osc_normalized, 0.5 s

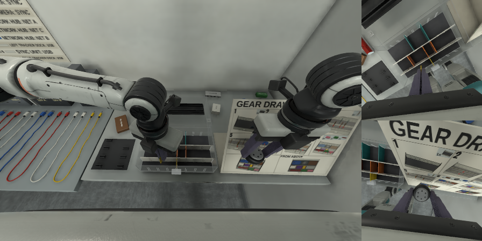R 299 -234 156, 0 0 -100, 0 -100 0, 56. L 307 63 112, 0 1 -100, -42 -91 -1, 2. Base. Head 0 52. Camera 145 0 518, 62 0 -79, 0 -100 0

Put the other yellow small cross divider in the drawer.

[0.000, 0.000, 0.000, 0.000, 0.000, 0.000, 0.23, -0.001, -0.512, -0.015, -0.002, 0.001, 0.539, 1.00, 0.000, 0.000, 0.000, 0.000, 0.000]
